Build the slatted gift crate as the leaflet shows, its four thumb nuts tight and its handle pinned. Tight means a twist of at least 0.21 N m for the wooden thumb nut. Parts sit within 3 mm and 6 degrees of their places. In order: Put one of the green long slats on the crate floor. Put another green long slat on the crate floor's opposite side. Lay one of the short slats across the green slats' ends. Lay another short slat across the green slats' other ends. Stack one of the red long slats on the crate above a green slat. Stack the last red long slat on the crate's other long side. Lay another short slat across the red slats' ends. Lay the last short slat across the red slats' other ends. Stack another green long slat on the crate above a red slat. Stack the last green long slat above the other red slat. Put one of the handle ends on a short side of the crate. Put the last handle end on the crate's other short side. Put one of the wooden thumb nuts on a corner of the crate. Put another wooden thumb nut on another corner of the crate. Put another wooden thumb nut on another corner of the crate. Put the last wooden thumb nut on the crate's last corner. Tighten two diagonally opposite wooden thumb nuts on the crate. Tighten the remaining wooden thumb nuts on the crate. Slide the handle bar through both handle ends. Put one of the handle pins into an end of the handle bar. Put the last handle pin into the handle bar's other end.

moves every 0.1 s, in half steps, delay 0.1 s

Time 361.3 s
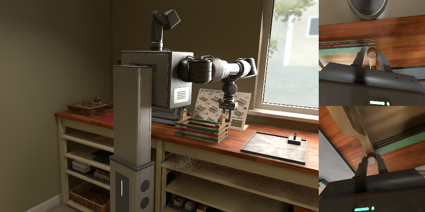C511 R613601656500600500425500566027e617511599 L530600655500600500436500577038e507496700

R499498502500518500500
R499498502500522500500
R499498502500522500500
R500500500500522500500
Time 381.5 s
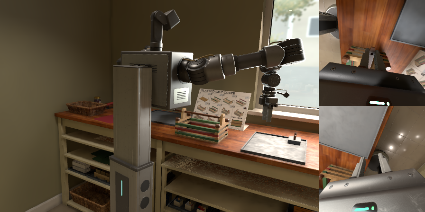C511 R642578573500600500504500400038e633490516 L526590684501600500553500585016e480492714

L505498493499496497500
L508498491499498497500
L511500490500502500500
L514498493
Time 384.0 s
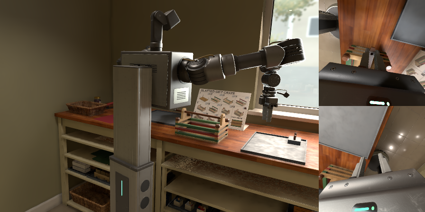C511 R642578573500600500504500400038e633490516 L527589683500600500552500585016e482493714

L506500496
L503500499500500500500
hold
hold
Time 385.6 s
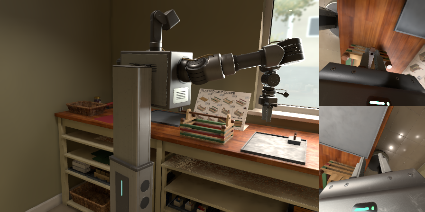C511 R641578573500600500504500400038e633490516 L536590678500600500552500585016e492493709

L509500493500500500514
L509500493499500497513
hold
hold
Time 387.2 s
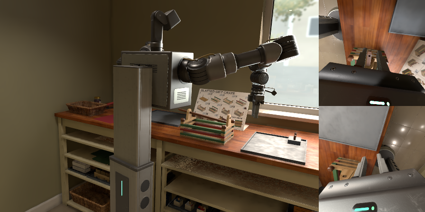C511 R630577591497600500489500401030e634486532 L529579684501600500564499577029e482485712

R429504598502526505500 L404490576500542500500
R433504595502526505500 L405494574502542501500
R435502596503526503500 L406496573502544501500e388500513
R433500600503526503500 L404500576501544503500e388506508
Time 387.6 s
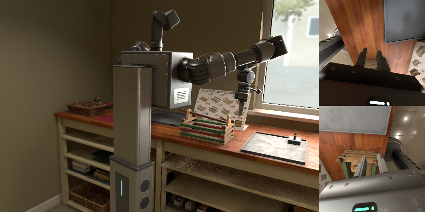C511 R616577610495600501472500404030e633484552 L511577699501600500583499556029e459484717

R431502601503524503500 L403502578500544500500e386510501
R426508601502524505500 L400502581500542500500e389516496
R426514601503524503500 L402500580502542501500
R433528591503524503500 L404498576502542501500
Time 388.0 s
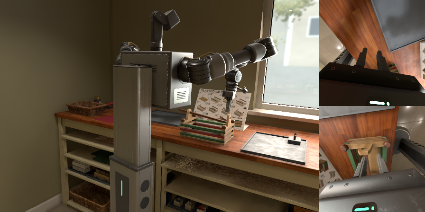C511 R605578627493600503458500409030e628485571 L494577713501600499594499533029e437486718

R447538577503520503500 L414498568502540501500
R469542546 L434498552502532501500
R488538517502504501500 L457500534502522501500
R501524498 L480500515
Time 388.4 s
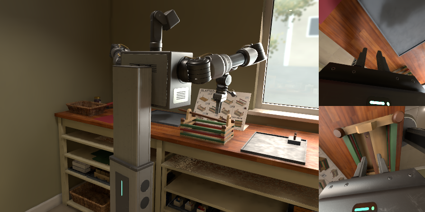C511 R593585643492600505446500416030e623491587 L476577727501600499600499506029e420490715

hold
hold
hold
hold
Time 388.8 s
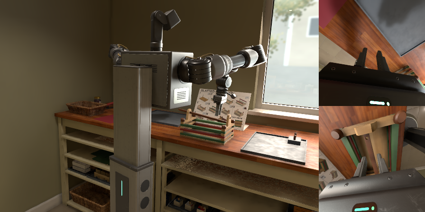C511 R594587642492599506446500416030e623494587 L475577728501600500600499504029e418491715

hold
R502510501e499500502
R504520500
R502532501
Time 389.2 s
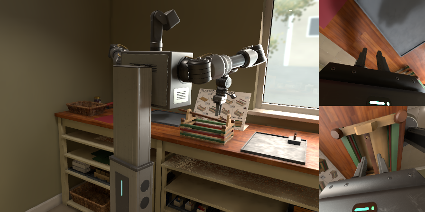C511 R594589642492599506446500416030e623494587 L475577728501600500600499504029e418491715

R497534501502498501500
R495532502
R497526501 L500500500500502500500
R500518500
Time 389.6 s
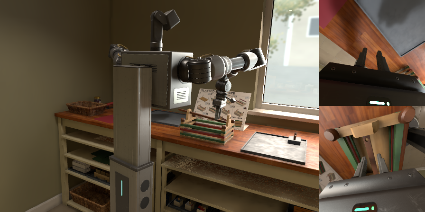C511 R593594643491599506447500415030e623498589 L475577728500600500600500504029e418491715

R501514498
hold
hold
hold
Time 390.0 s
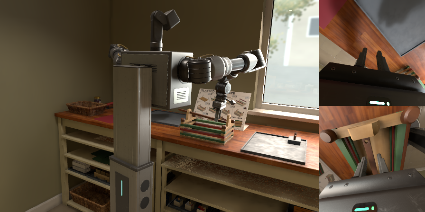C511 R593597643491599506447501415030e623500589 L475577728500600500600500503029e418491715

R500500500500500500470
hold
hold
hold
hold
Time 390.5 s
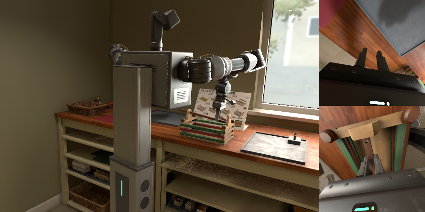C511 R593597643491599506447501415015e623500589 L475577728500600500600500503029e418491715

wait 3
R497498501498502499500
R494494504
R494488504497502497500
R493482501497502492500
R494480499495502491500
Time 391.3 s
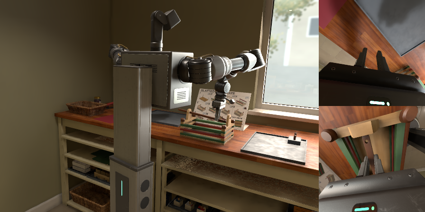C511 R593596643492600505446500416015e622499590 L475577728500600500600500503029e418491715

R494480498493500491500
R497482497494500493500
R497484497496500494500
hold
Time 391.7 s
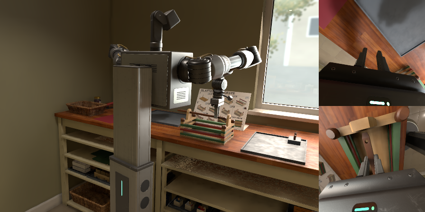C511 R592592643499600501446500416015e619495594 L475577728500600500600500503029e418491715

hold
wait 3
R503498499
R506498496
R509498495
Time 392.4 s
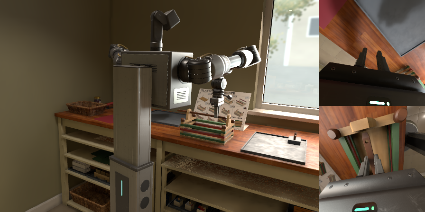C511 R592591642500600500446500416015e618494595 L475577728500600500600500503029e418491715

R509498493
R511498494
R511498494
R509498495
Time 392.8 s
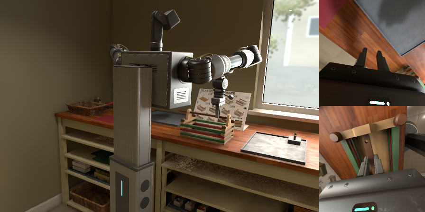C511 R594591641500600500446500416015e619494593 L475577728500600500600500503029e418491715

R509500495
R509500495
R511500494
R509500493
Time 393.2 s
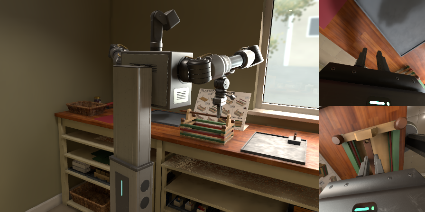C511 R595591640500600500446500416015e620494592 L475577728500600500600500503029e418491715

R509498493e503494493
R506498496e499490497
R503498497e498494499
hold
